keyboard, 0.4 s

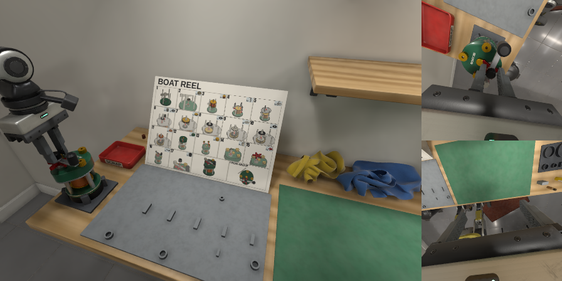R 396 119 159, 0 100 0, 97 0 -23, 110. L -372 314 384, 0 100 0, -17 0 -99, 24. Base. Head 13 36. Camera 481, 0 58 81, 100 0 0

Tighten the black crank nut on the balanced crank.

L> a1 f1 w5 q48 x24
